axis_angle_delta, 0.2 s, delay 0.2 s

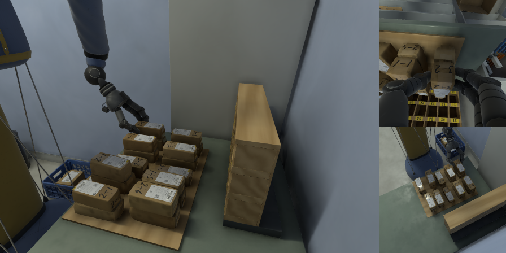R 636 116 98, 64 -4 -77, 5 100 0, 45, tips 0 -34 176, 15 34 178, -15 34 178. Base. Camera 972 -593 503, -15 87 -47, 98 18 2

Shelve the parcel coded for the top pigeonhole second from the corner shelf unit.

position: 0.1 0.0 1.5; gripper: 3.0; thumb: 0.0 1.7 -0.5; index: 0.0 -1.4 -0.3; middle: 0.0 -1.4 -0.3
base: 0.0 0.0 0.0
